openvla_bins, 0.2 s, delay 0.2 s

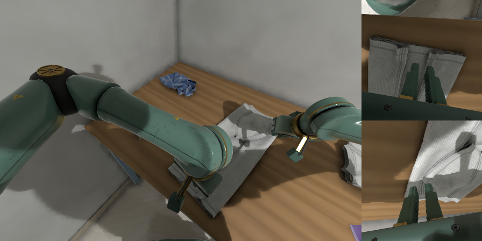R 338 45 507, 10 23 97, -96 -24 16, 12. L 36 166 415, -1 57 82, -69 -60 41, 12. Base. Head 0 50. Camera 1285, 0 -64 -77

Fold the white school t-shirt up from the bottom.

131 128 127 123 125 124 84 134 115 138 128 138 134 84 128 128 128 128 128
